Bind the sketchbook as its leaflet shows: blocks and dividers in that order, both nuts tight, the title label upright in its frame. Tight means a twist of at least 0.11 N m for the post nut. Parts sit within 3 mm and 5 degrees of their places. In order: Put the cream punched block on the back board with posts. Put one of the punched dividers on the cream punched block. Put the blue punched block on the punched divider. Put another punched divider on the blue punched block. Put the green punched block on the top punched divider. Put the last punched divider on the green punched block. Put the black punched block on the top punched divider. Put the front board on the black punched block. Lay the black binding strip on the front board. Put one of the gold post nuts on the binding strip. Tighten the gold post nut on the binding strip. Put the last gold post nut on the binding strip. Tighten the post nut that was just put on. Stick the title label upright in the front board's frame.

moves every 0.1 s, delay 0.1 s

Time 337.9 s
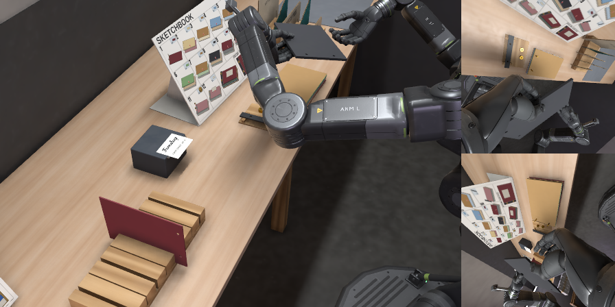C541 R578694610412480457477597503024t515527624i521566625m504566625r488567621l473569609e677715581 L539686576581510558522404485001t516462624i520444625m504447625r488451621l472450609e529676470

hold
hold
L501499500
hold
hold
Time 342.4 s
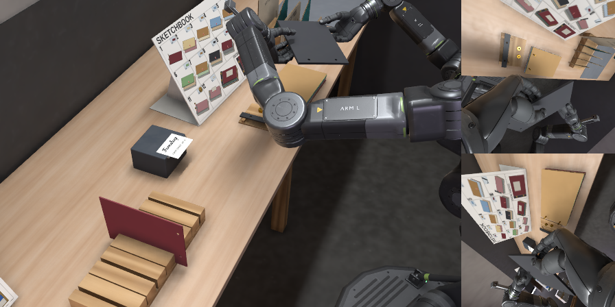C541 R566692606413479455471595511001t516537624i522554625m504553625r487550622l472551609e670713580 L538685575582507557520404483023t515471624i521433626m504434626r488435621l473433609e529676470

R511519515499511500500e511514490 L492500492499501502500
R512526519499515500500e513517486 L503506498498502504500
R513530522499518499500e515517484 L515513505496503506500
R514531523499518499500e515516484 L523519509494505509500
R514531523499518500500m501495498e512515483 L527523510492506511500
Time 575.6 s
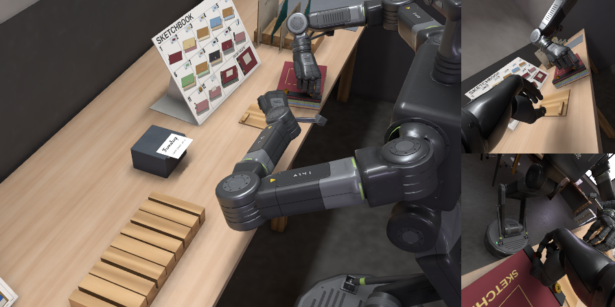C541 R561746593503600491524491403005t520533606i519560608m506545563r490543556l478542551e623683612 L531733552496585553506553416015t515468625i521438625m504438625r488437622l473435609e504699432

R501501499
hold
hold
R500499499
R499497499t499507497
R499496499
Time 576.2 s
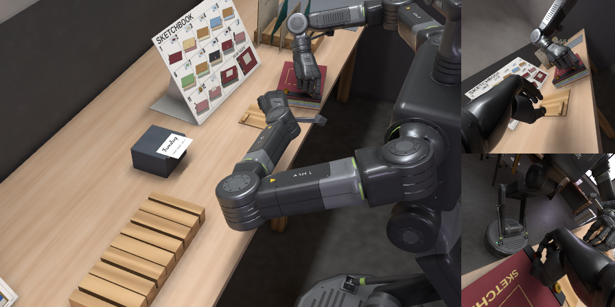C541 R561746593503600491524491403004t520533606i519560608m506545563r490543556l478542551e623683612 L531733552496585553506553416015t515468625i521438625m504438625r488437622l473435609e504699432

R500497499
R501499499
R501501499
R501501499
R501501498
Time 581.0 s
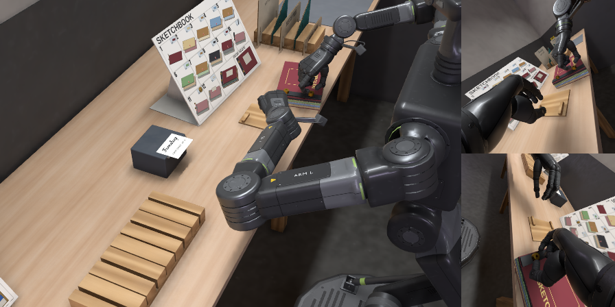C541 R562744594494600495421492440012t518528606i517567608m506544574r490540566l479539560e656678608 L531733552496585553506553416015t515468625i521438625m504438625r488437622l473435609e504699432

R498498499500446500500
R500500498500445500500
R500499498500444500500e444507502
R500499498500444499500
R501499498501447499500
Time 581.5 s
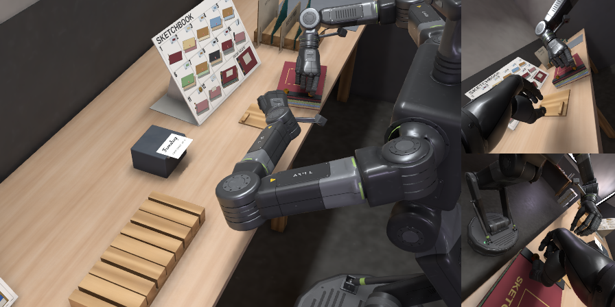C541 R561744593500600491504491401012t518528606i517567608m506544574r490540566l479539560e630682612 L531733552496585553506553416015t515468625i521438625m504438625r488437622l473435609e504699432

R501500498501452500500e460502494
R501499499501468500500
R501499499502485499500
R502500499502495499500
R501500499501498500500
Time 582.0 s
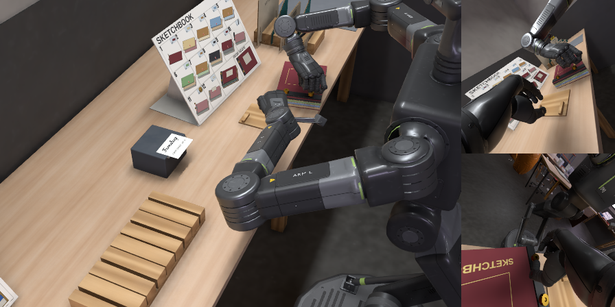C541 R562743593506600493565491424012t518528606i517567608m506544574r490540566l479539560e613683610 L531733552496585553506553416015t515468625i521438625m504438625r488437622l473435609e504699432

hold
R500499499
hold
hold
R500502498502500502500
R500506497503500504500t500502499i500498499r500501499l500500499
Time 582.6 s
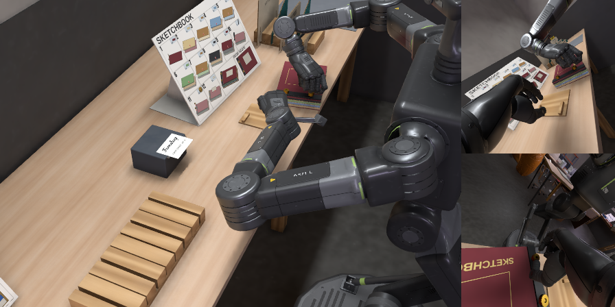C541 R562744593506600494567491426012t518528606i517567608m506544574r490540566l479539560e613683610 L531733552496585553506553416015t515468625i521438625m504438625r488437622l473435609e504699432

R500508497504500504500t500501500i500498500r500501500
R500507497504500504500t500503499i500497499
R500504498503500503500t500506498i501495498m500500497r500500497l501500498
Rt500501501i500498501m500500501r500499500l501500501
Rt500497501i500497501m500500501r500500501
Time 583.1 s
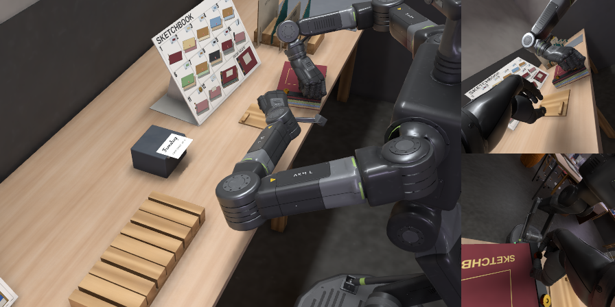C541 R561748593500600500567500426006t518532605i518562606m506544572r490540564l479539558e615683610 L531733552496585553506553416015t515468625i521438625m504438625r488437622l473435609e504699432

Ri500497501
Ri501495500
Ri500499500
R500499499t500504499i500497498r500500499l500500499
Rt500507498i501494497m500500497r500500497l500500497
Rt501509497i502492496
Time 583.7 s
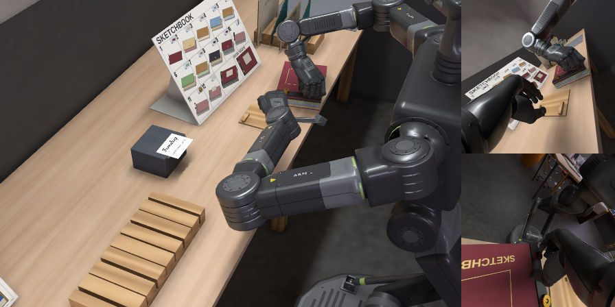C541 R561748593500600500567500426006t518530606i518560608m506544574r490540566l479539559e615683610 L531733552496585553506553416015t515468625i521438625m504438625r488437622l473435609e504699432

R500499499500504500500t500506498i501494497m500500497r500500497l501500497
R500499499500525500500t500507498i501492497m500500497r500500497l501500497
R500499499501547500500i501491496m500500497e532497505
R501499500500558500500t501507497m500500497r500500497l500500498
R501499500500560500500m500500497l500500498
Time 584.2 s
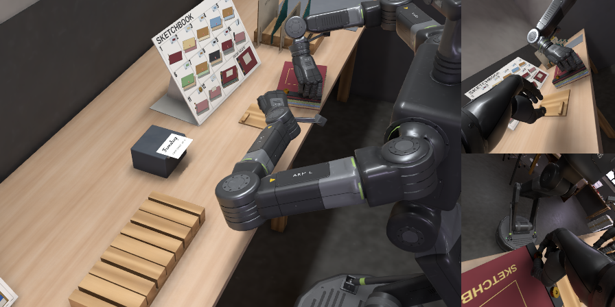C541 R561748593500600501529501404003t517533606i518559607m506544568r490540561l479539555e622683611 L531733552496585553506553416015t515468625i521438625m504438625r488437622l473435609e504699432

R501499499500561500500t502508496i502491496m500500497r500501497l500500498
R501499499500560500500m500500497l500501498
R501499499500556501500m500500497r500501498
R502499498500553501500
R502499498501547501500m500501499r499501498l500501499
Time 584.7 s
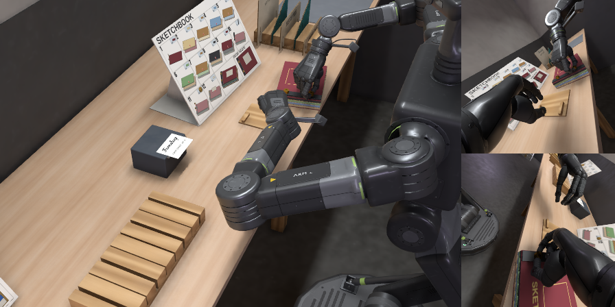C541 R561748594501600500431501427003t517533606i519559608m506544564r490541557l479540552e647680610 L531733552496585553506553416015t515468625i521438625m504438625r488437622l473435609e504699432

R502499497501541500500
R501499497500530501500
R500499497500517501500
R500499497
hold
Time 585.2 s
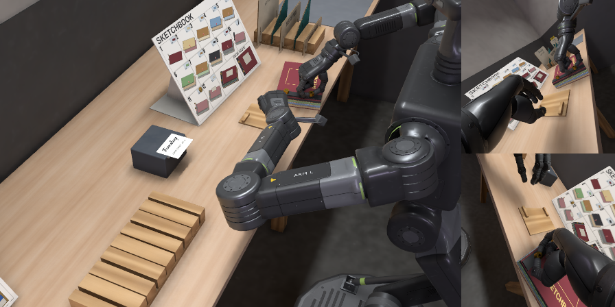C541 R561747594501600500403500474004t517533606i519559608m506545563r490542556l478541551e658677608 L531733552496585553506553416015t515468625i521438625m504438625r488437622l473435609e504699432

hold
Rt501504498i500495498r500501500
Rt499500500i500499500r500500499
Rt500499500i500501500r500499500
Rt500498500i500501499r500499500
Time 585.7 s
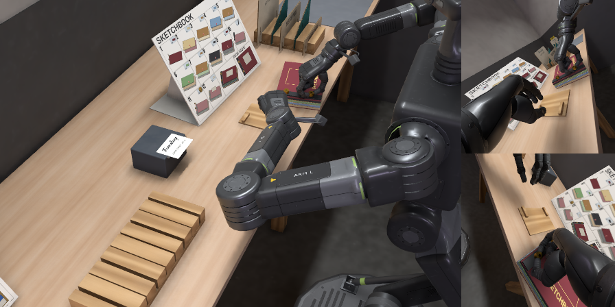C541 R561747594500600500403500474005t516532607i519560609m506545563r490542556l478541551e658677608 L531733552496585553506553416015t515468625i521438625m504438625r488437622l473435609e504699432

Rt501498499i500502499
R500500498500500500500t501497500i500503500r500501500
Rt501495500i500506500m500499504r500499502l500500502
R500499499i499504500m500499507r500499505l500499503
Rt500499500m500498507l501498506
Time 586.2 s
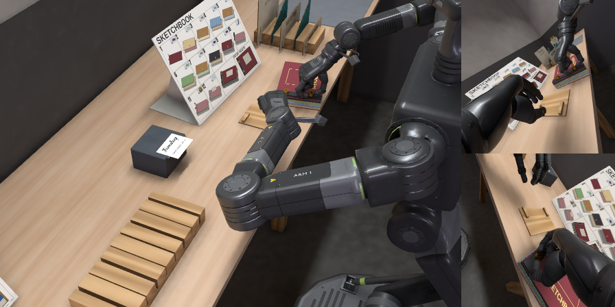C541 R561748593500600500403500474012t517527607i519565608m506544565r490541557l478541552e658677608 L531733552496585553506553416015t515468625i521438625m504438625r488437622l473435609e504699432

Rt500501500m500500506
R500497499m500500504r500501504l500500503
R500493499m500501503l500500502
R500491499500492500500r500501503l500500502
R500491499500477499500r500500502
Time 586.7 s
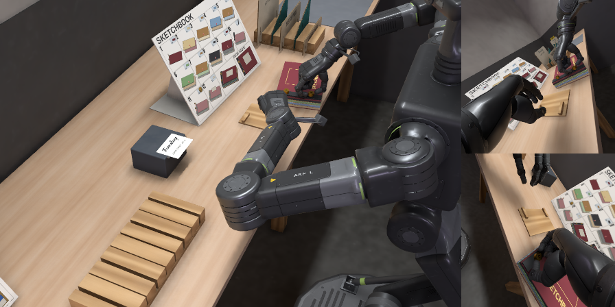C541 R561746593500600500404500473012t517527607i518566608m506544574r490541564l478540558e658677607 L531733552496585553506553416015t515468625i521438625m504438625r488437622l473435609e504699432

R499493499500465499500
R498495498500457500500r500499501e475503508
R499497498500452501500e468504508
R499498498500447501500
R500499498500443500500
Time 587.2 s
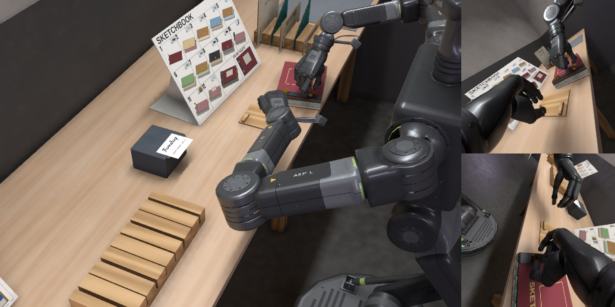C541 R561744593500600501444501417012t517528607i518566608m506544574r490540566l478539559e648678610 L531733552496585553506553416015t515468625i521438625m504438625r488437622l473435609e504699432

R500499498500442499500e448506504
R500499498500441499500
R500499498500442499500
R501500498501446500500e458502496
R501499498501460500500
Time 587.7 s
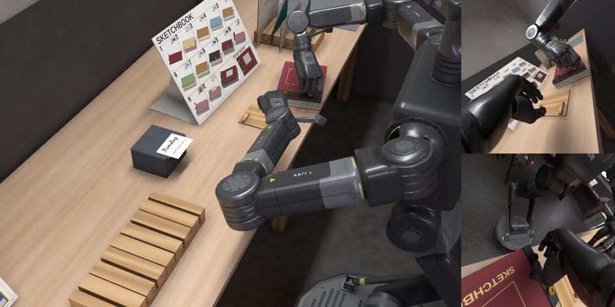C541 R561744593500600499534500406012t517528607i518566608m506544574r490540566l478539559e623682612 L531733552496585553506553416015t515468625i521438625m504438625r488437622l473435609e504699432

R502499499501479499500
R502500500501492499500
R501500500
hold
hold
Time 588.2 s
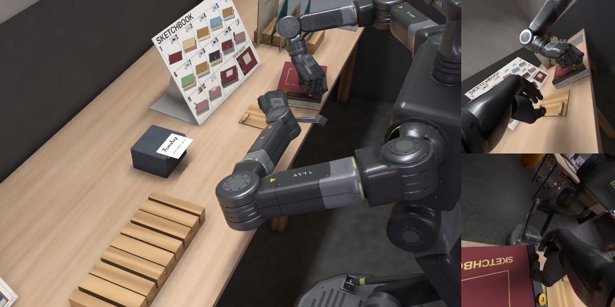C541 R561744593500600500567500426012t517528607i518566608m506544574r490540566l478539559e616682611 L531733552496585553506553416015t515468625i521438625m504438625r488437622l473435609e504699432

R500502499t500501500
R501506499
R502508499t500503499i500497499
R502508500t500501500i500499500
Rt500502499i500497499
R501501499t500501500i500498500
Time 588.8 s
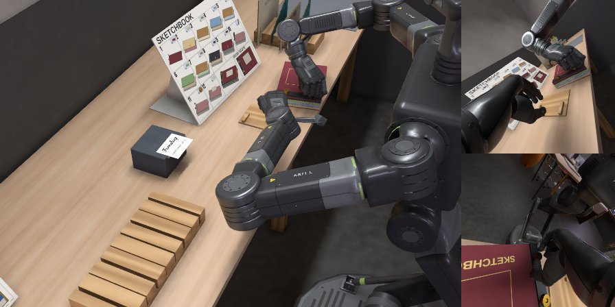C541 R562747593500600500567500426010t517530606i518564607m506544574r490540566l478539559e616683611 L531733552496585553506553416015t515468625i521438625m504438625r488437622l473435609e504699432

Rt500504500i500495500
hold
Rt500503500i500496500
Rt500500499i500499499
Rt501503498i501496498m500500498r500500498l501500499
Rt501507496i501493496m500500497r500500497l501500497
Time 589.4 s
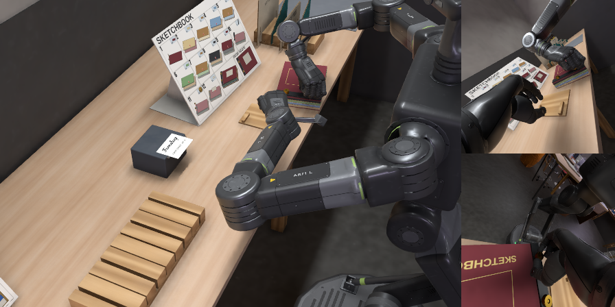C541 R562748593500600500567500426005t517532606i518560608m506544574r490540565l478539559e616683610 L531733552496585553506553416015t515468625i521438625m504438625r488437622l473435609e504699432

Rt501508496i502492496m500500497r500500497
R500498499500503500500t501509497i502491496m500500497r500500497l501500497
R500498499500520500500m500500497r500500497
R500498499501540500500m500500497r500500497l500500498
R500499499501549500500t501507497i501493497m500500497r500500497l500500498e537497504
R500499500500551500500t501508496i501492496m500500497l500500498
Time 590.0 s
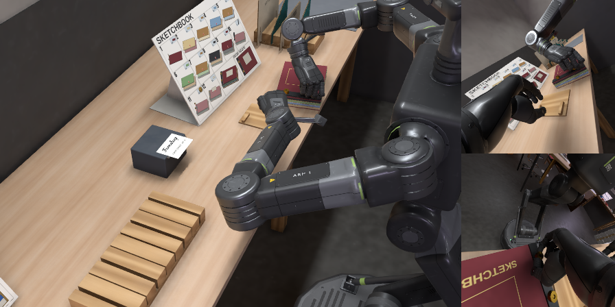C541 R561748593501600501544500410003t517533606i519559607m507544568r490540561l479540555e621683611 L531733552496585553506553416015t515468625i521438625m504438625r488437622l473435609e504699432

R500498500500552501500m500500497r500501497l500501498
R500499500500552501500m500500497l500501498
R501499500500552501500i501491496
R501499500500552500500
R501498500500549500500t502508496m500501499r500501499l500501499
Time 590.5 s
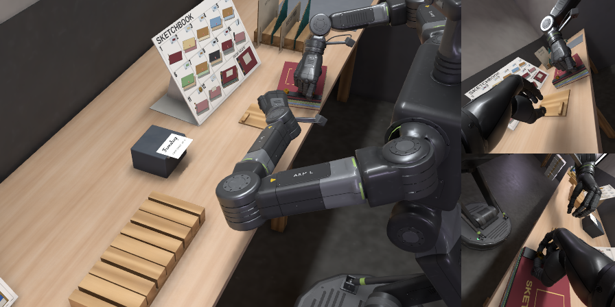C541 R561748593501600500454501411003t517534606i519559607m507544564r490541557l478541552e643681611 L531733552496585553506553416015t515468625i521438625m504438625r488437622l473435609e504699432

R501499500501545501500
R501499500501540501500
R501498500500532501500r499502499
R500499500500520501500
R500499499500509500500
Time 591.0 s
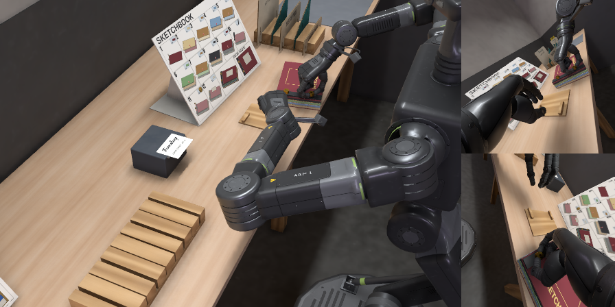C541 R562748594501600500406501467004t518534606i519559608m507545563r490542556l478542551e657677608 L531733552496585553506553416015t515468625i521438625m504438625r488437622l473435609e504699432

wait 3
Rt501506497i501493497
Rt500502499i500498499
Rt500499500i500501500
Rt500498500
Rt500498501i500501500
Rt500497501i500502500
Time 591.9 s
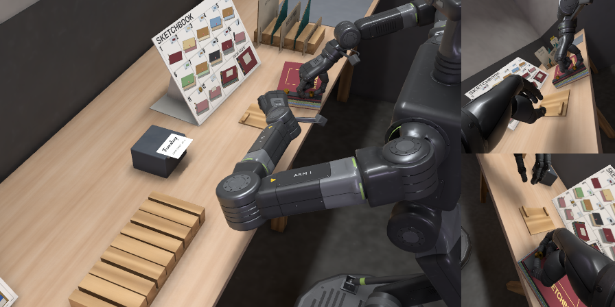C541 R562748594501600499403501474006t518532606i519561608m507545563r490543556l478542551e658677607 L531733552496585553506553416015t515468625i521438625m504438625r488437622l473435609e504699432

Rt500495500i500505500m500500502r500499501l500499501
Rt500497499i499505499m500499505r500499502
Rm500498507r500498506l501498505
Ri499501500m500499507r500499504l501499504
R500498499m500500506r500497504
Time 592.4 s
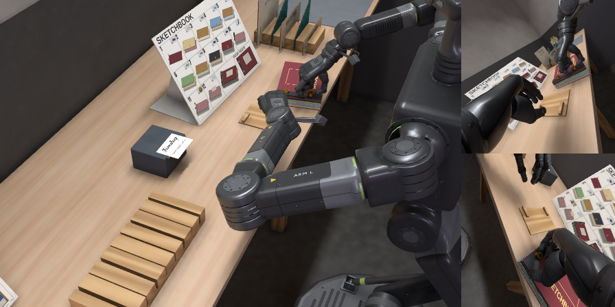C541 R562748594501600499403501474012t518528606i518567607m507543569r490541560l478540554e658677607 L531733552496585553506553416015t515468625i521438625m504438625r488437622l473435609e504699432

R500495499r500498503l500500502
R500492499501498500500r500499503
R500491499501485500500l500500502
R500492499500471500500m500500501r500500502
R499493499499462500500r500500502l501500502
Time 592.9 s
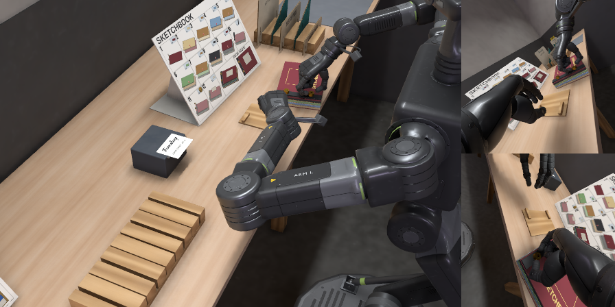C541 R562745594501600500406501466013t518528606i517567608m507544574r490539564l478540557e658677608 L531733552496585553506553416015t515468625i521438625m504438625r488437622l473435609e504699432

R498496498499454500500e470503509
R498498498500448500500r500501501
R499498498500444501500l500500501
R500500497500442500500
R500499498500441500500
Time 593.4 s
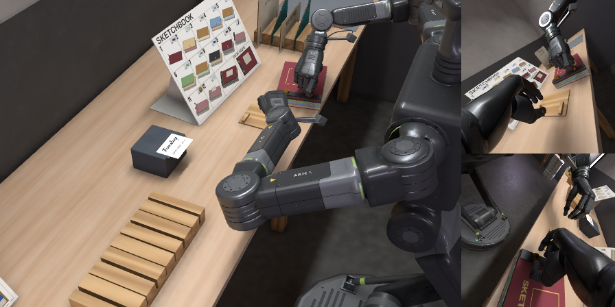C541 R561744594500600500462500407012t518528606i517567608m507544574r490540566l479539559e642679611 L531733552496585553506553416015t515468625i521438625m504438625r488437622l473435609e504699432

R500499498500442499500e450505499
R501499498501444499500
R501500498501450499500
R501500499501469499500
R501499499501487500500
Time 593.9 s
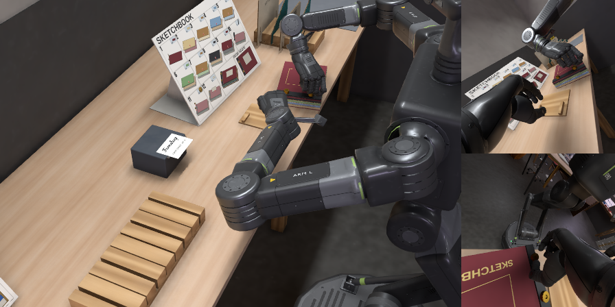C541 R561744593500600499562499422012t518528606i517567608m507544574r490540566l478539559e618682611 L531733552496585553506553416015t515468625i521438625m504438625r488437622l473435609e504699432

R502499500501496500500
R501499499
hold
hold
hold
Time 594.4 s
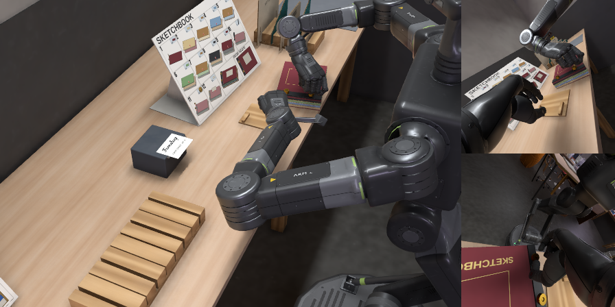C541 R561744593500600500567500426012t518528606i517567608m507544574r490540566l478539559e616683611 L531733552496585553506553416015t515468625i521438625m504438625r488437622l473435609e504699432

hold
R501503499t500501500i500499500e499499500
R500507499t500503499i501497498m500500499r500500499l500500499e498499500
R500508498t500501500i500499499m499500500r500501500l501500500
R500507498t500504499i501496499m500500498r500500499l501500499
Rt500507498i501494498m500500497r500500497l500500497
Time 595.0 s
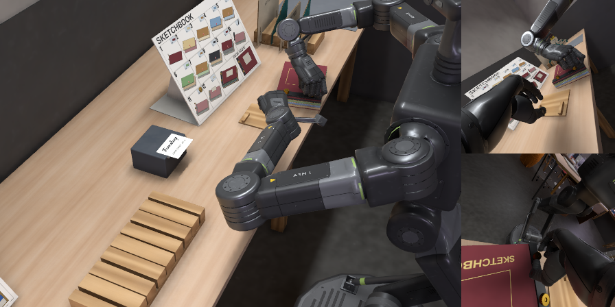C541 R561747593500600500567500426010t518529606i518565607m506544574r490540566l479540559e615683611 L531733552496585553506553416015t515468625i521438625m504438625r488437622l473435609e504699432

R500501499t500500501i500499501m500500501r500500501l500500501
Rt500497502i500497502
Rt500499500i500499500m500500502r500500501l500500502
Rt500506498i500494498m500500497r500500497l500500498
R501499499t500510496i501492496
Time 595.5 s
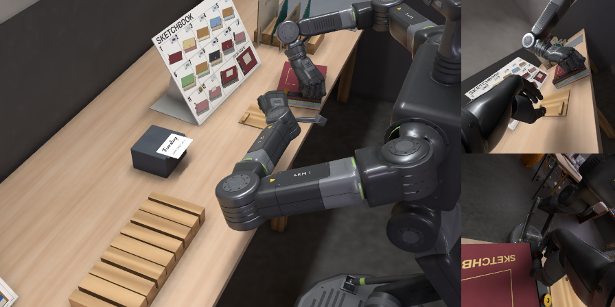C541 R561748593500600500567500426007t518530606i518561608m506543574r490540566l479539560e615683610 L531733552496585553506553416015t515468625i521438625m504438625r488437622l473435609e504699432

Rm500500497r500500497l501500497
R501498499500503500500t501509497i502492497m500500497r500500497l501501498
R500498499500520500500m500500497l501501498
R500499499500539500500i501492496m500500497r500500497l500500498
R501499500500549501500t501508496m500500497l500500498
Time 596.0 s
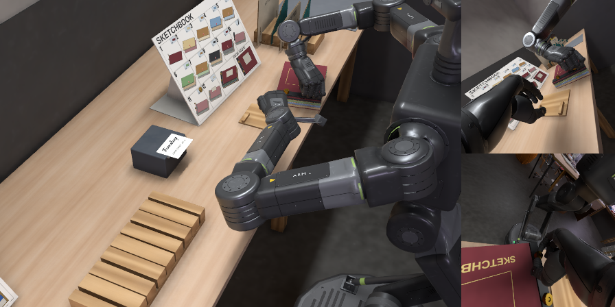C541 R561748593500600500558500419003t517534606i519560607m506543569r490540561l479540556e617683611 L531733552496585553506553416015t515468625i521438625m504438625r488437622l473435609e504699432

R501499499500551501500m500500497r500501497l500500498e541495503
R501499499500552500500
R500498499500552500500m500501497r500501498l500501498
R501498499500551500500
R501499499501551501500
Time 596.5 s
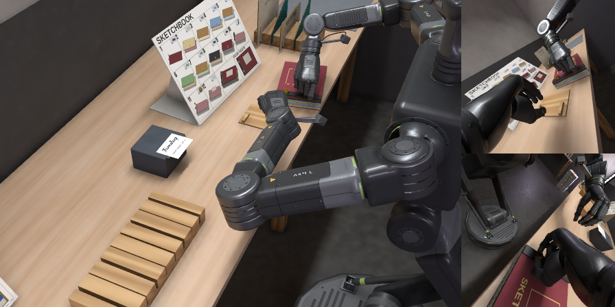C541 R561748594501600500472501404003t517533606i518559607m506544565r490541558l478541553e638681612 L531733552496585553506553416015t515468625i521438625m504438625r488437622l473435609e504699432

R501499499501549501500m500501499r499501499l500501499
R501498498500545501500
R501498498500539501500
R500498498500533501500t502508496r500502499
R500498498500520501500
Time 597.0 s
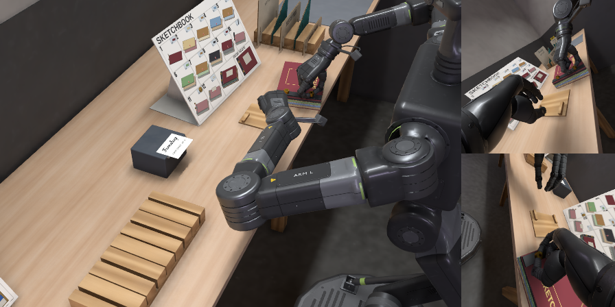C541 R561748594501600500410501457004t517534606i518559607m506545563r490542556l478542551e656678608 L531733552496585553506553416015t515468625i521438625m504438625r488437622l473435609e504699432

R500499497500509500500
hold
R500499498501500500500
hold
hold
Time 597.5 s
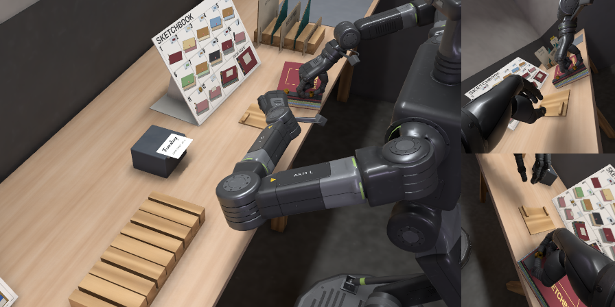C541 R562748594501600500403501474004t517534606i518559607m506545563r490543556l478542551e658677608 L531733552496585553506553416015t515468625i521438625m504438625r488437622l473435609e504699432

Rt502506497i501494497
Rt500502499i500498499
Rt500499500i500501500
Rt500498500i500501500
Rt500498501i500501500
Rt501497501i500502500
Rt500496500i499504500
hold
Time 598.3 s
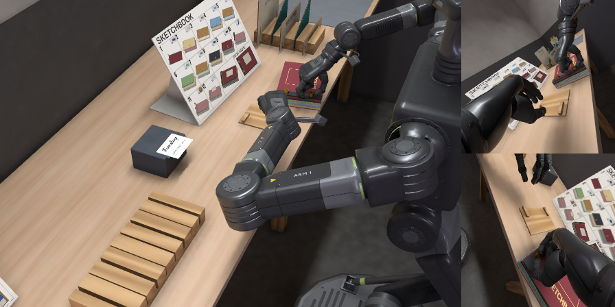C541 R562748594501600500403501474009t517530607i518562607m506545563r490543556l478542551e658677608 L531733552496585553506553416015t515468625i521438625m504438625r488437622l473435609e504699432

Rm500499505r500499502l500500502
Ri500501500m500499506r500498506l501498505
R500498499t501500500m500500506r500498504l501497505
R500495499m500500506r500498506l501498505
R500491499500498500500m500499505r500499505l500500502
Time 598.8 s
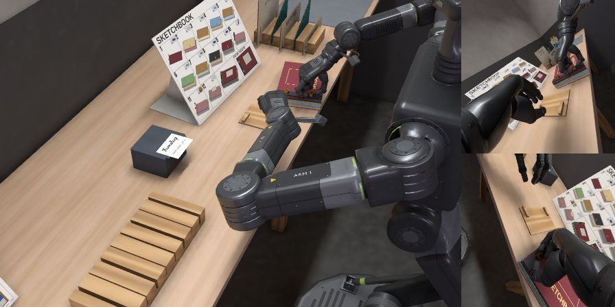C541 R562748594501600500403501474013t517527606i518565607m506545569r490541561l479540556e658677608 L531733552496585553506553416015t515468625i521438625m504438625r488437622l473435609e504699432

R500491499500485500500m500499504l500500502
R499492499500472500500r500500502l500500502
R498493498500462500500r500500501
R499496498500455500500e471505508
R499498498500448500500e461505509
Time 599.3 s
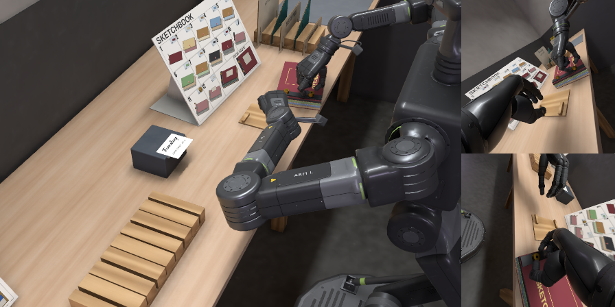C541 R561744593501600501423501436012t517528606i518566607m506543574r490540566l478539559e654678609 L531733552496585553506553416015t515468625i521438625m504438625r488437622l473435609e504699432

R499499498500444500500
R499499498500441500500
R500499498500440499500
R501499498500441499500e450505499
R501500498500442499500
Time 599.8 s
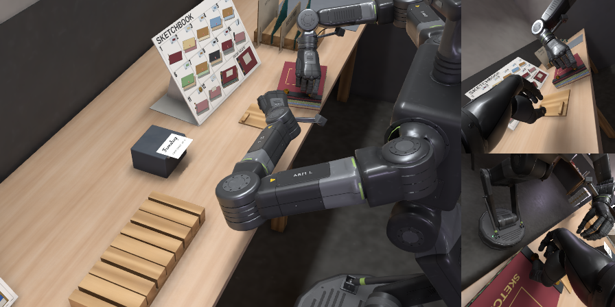C541 R561744593499600500514500401012t517528606i518566607m506543574r490540566l478539559e631682612 L531733552496585553506553416015t515468625i521438625m504438625r488437622l473435609e504699432

R501500498501449499500
R501499498501467499500
R501499499501485500500
R501499500501495500500e496496500
hold
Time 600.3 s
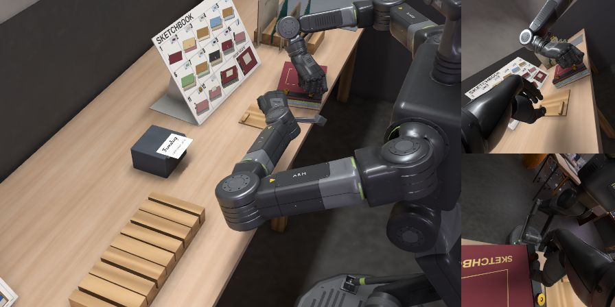C541 R561744593500600499569500428012t517528606i518566607m506543574r490540566l478539559e616683611 L531733552496585553506553416015t515468625i521438625m504438625r488437622l473435609e504699432

hold
hold
hold
R501503499t500501500
R501507498
R501509498t500503499i500498499
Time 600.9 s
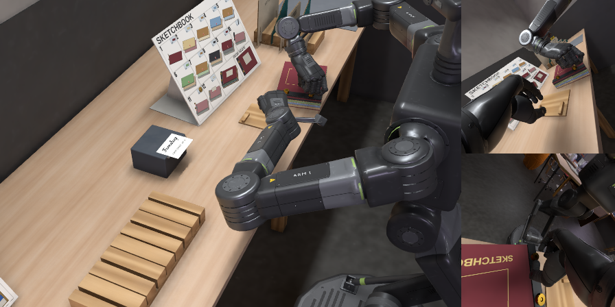C541 R561744593500600500569500428012t517528606i518566607m506543574r490540566l478539559e615682611 L531733552496585553506553416015t515468625i521438625m504438625r488437622l473435609e504699432

R501508499t500501500i500499500
R501504499t500503499i500497499
Rt500501501i500499501
Rt500504501i500496501
Rt500500501i500496501
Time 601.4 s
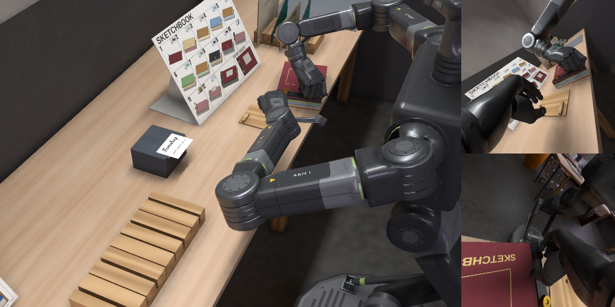C541 R561748593500600500569500428008t517530606i518563607m506543574r490540566l478539559e615683610 L531733552496585553506553416015t515468625i521438625m504438625r488437622l473435609e504699432

Rt500498499i501495500
Rt500501498i500498499
Rt501506497i501496497m500500498r500500498l501500498
R500499499500504500500t501507498i501496497m500500497r500500497
R500499499500522500500t500503499i500498499m500500497l501500497
R500499499501541500500t500504499i500497499m500500497r500500497
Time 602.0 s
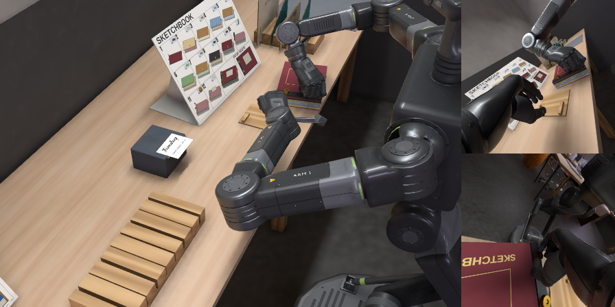C541 R561748593500600500568500427005t518532606i518560607m506543572r490540564l479539558e615683610 L531733552496585553506553416015t515468625i521438625m504438625r488437622l473435609e504699432

R501498499501551500500m500500497r500500497l500500498
R501499499500553500500t501505498i501496498m500500497l500500498e542494503
R501499499500553501500i501495498m500500497r500500497l500501498
R501498499500554501500t501506497i501494498m500500497l501501498
R501498499500554501500t501507496i501493497m500500497r500501497l500501498
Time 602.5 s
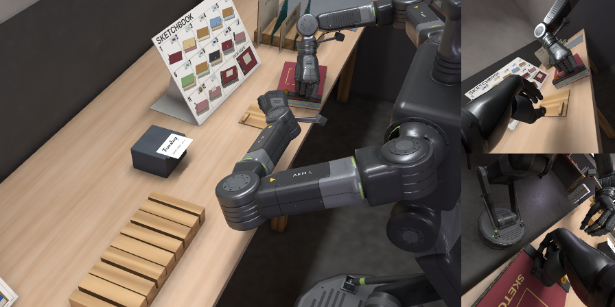C541 R561748593501600501490501400004t517533606i518559607m506544567r490540560l479540555e633682612 L531733552496585553506553416015t515468625i521438625m504438625r488437622l473435609e504699432

R501499499500553500500t501508496m500500497l500501498
R501499498500550501500m500501498
R501498498500546501500r500501499l500501498
R501498498500540501500i501493497m500501499
R501498498500535501500
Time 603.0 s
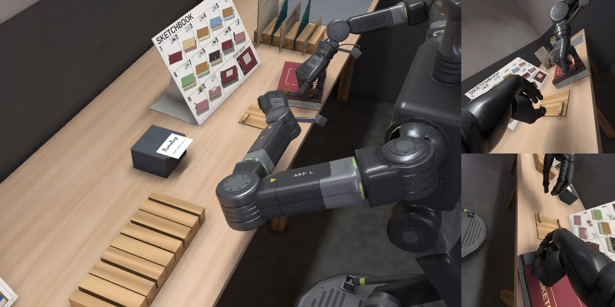C541 R562748594502600500415501447003t517533606i518559607m506544563r490541557l478542552e654678609 L531733552496585553506553416015t515468625i521438625m504438625r488437622l473435609e504699432

R500498498501529501500t502507496r499501499
R500499498501525500500
R500499497500516500500
R500499497500508500500
hold
